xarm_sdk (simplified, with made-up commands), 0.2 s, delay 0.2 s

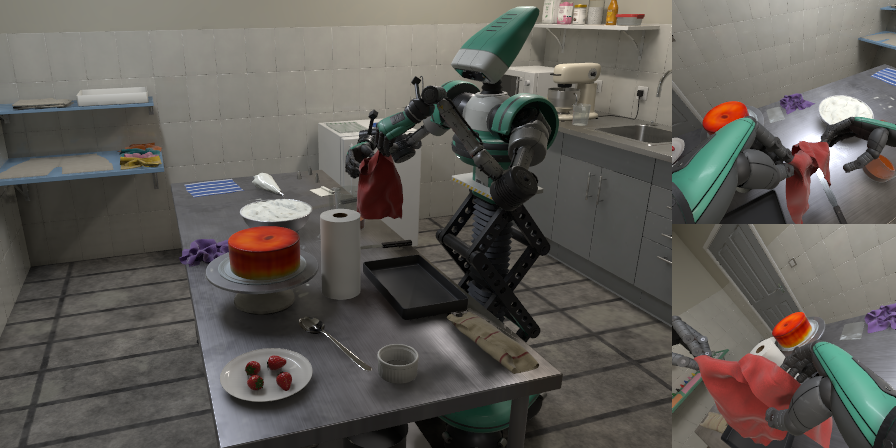R 449 -6 1133, -8 94 -34, 100 8 0, 50, tips 15 14 124, 21 80 125, 4 79 125, -13 80 122, -27 81 109. L 442 112 1217, -8 -50 -87, -99 14 0, 0, tips 14 -42 125, 22 -50 126, 3 -49 126, -13 -47 121, -27 -49 109. Base. Camera 1141 1676 1594, -31 -89 -34, -94 33 -1
right.set_servo_cartesian([448.7, -6.2, 1132.6, 180.0, -69.9, 94.7])
right.set_gripper_position(445)
right.move_thumb(15.1, 14.3, 124.4)
right.move_index(20.9, 79.7, 125.3)
right.move_middle(3.8, 79.4, 125.4)
right.move_ring(-12.6, 80.0, 121.6)
right.move_little(-27.1, 81.4, 108.9)
left.set_servo_cartesian([441.6, 111.6, 1217.2, 179.8, -30.1, -98.2])
left.set_gripper_position(0)
left.move_thumb(13.7, -41.6, 124.8)
left.move_index(22.1, -50.2, 125.6)
left.move_middle(3.3, -49.4, 125.9)
left.move_ring(-12.8, -47.3, 121.1)
left.move_little(-27.1, -49.1, 109.2)
base.move(0.0, 0.0, 0.0)

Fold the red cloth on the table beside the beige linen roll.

right.set_servo_cartesian([448.1, -16.5, 1126.9, 179.4, -71.6, 95.3])
right.set_gripper_position(449)
right.move_thumb(14.9, 13.7, 124.0)
right.move_index(20.9, 79.8, 125.2)
right.move_middle(3.8, 79.5, 125.3)
right.move_ring(-12.1, 79.9, 121.2)
right.move_little(-27.0, 81.5, 108.9)
left.set_servo_cartesian([441.2, 112.2, 1224.0, 180.1, -28.0, -98.4])
left.set_gripper_position(2)
left.move_thumb(16.7, -59.8, 117.8)
left.move_index(20.0, -37.5, 119.9)
left.move_middle(4.1, -43.5, 123.3)
left.move_ring(-12.8, -47.8, 121.1)
left.move_little(-27.5, -49.4, 109.2)
base.move(0.0, -0.1, 0.0)
